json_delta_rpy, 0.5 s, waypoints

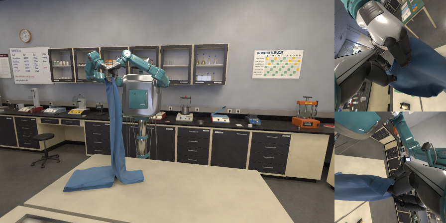R 483 -81 785, 34 24 -91, -51 86 4, 1, tips 15 36 125, 22 52 126, 5 54 127. L 531 -47 788, 24 9 -97, -51 86 -4, 2, tips 14 -33 124, 23 -49 125, 8 -51 127. Base. Camera 1595 531 778, -97 -16 -18, -16 99 1

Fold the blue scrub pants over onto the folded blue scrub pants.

{"right": {"position": {"x": 1.6, "y": -8.1, "z": -4.5}, "rotation": {"roll": 0.0, "pitch": -0.1, "yaw": -0.3}, "grip": 0.00, "thumb": {"thumb_x": 4.3, "thumb_y": 32.9, "thumb_z": -14.5}, "index": {"index_x": -3.2, "index_y": -20.9, "index_z": -10.3}, "middle": {"middle_x": 0.0, "middle_y": -13.5, "middle_z": -7.5}}, "left": {"position": {"x": 2.8, "y": -5.2, "z": -6.4}, "rotation": {"roll": 0.2, "pitch": 0.0, "yaw": 0.0}, "grip": 0.00, "thumb": {"thumb_x": 4.5, "thumb_y": -29.3, "thumb_z": -12.2}, "index": {"index_x": -4.1, "index_y": 19.6, "index_z": -9.7}, "middle": {"middle_x": -3.2, "middle_y": 12.2, "middle_z": -7.5}}, "base": {"forward": 0.0, "left": 0.1, "turn_left": 0.0}}
